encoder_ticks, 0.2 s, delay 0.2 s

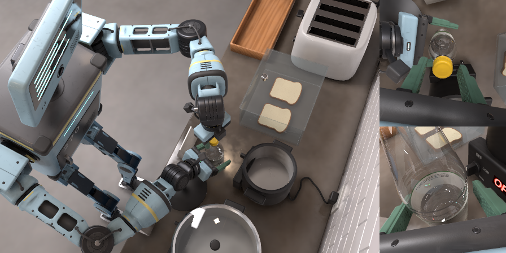R joints 86 14 -87 86 -128 25 16, 537 150 79, 35 81 -48, 92 -40 0, 92. L joints 111 28 -79 88 -90 102 -143, 532 138 217, 0 0 -100, 39 92 0, 49. Torso joints 451. Camera 781 -331 1367, -26 37 -89, 90 42 -9
3024,2203,1059,3028,590,2328,2228,92,3316,2369,1154,3052,1024,3205,419,49,451

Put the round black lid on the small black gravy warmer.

3024,2264,1077,3116,578,2360,2248,92,3357,2376,1144,3050,1064,3208,412,49,452
